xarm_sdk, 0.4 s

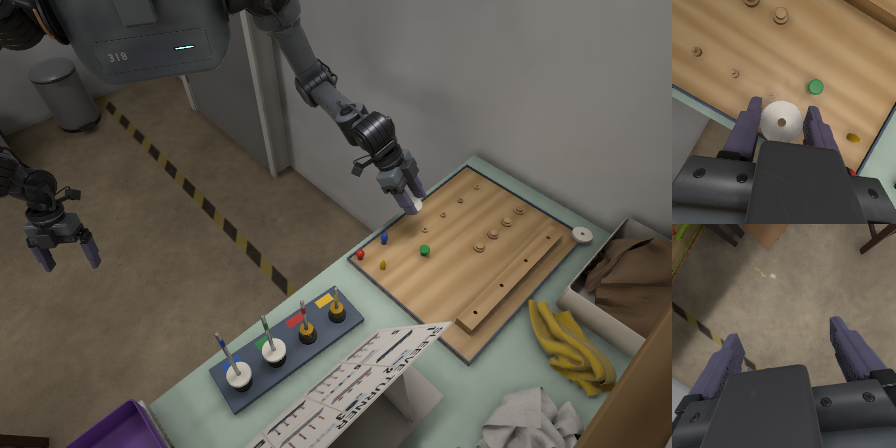R 303 -301 831, 25 -5 -97, -18 -98 0, 94. L 372 504 878, 32 44 -84, 75 -66 -6, 47. Base. Camera 996 168 1632, -62 14 -77, 25 97 -2
right.set_servo_cartesian([302.6, -300.9, 831.4, 180.0, -14.7, -10.1])
right.set_gripper_position(850)
left.set_servo_cartesian([371.7, 504.0, 878.3, -176.0, -32.5, 46.6])
left.set_gripper_position(423)
base.move(0.0, 0.0, 0.0)

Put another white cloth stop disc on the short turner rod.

right.set_servo_cartesian([302.9, -301.1, 831.5, 180.0, -14.7, -10.1])
left.set_servo_cartesian([429.9, 424.1, 901.3, -177.7, -33.6, 40.7])
left.set_gripper_position(333)
base.move(-0.2, 0.0, 0.0)
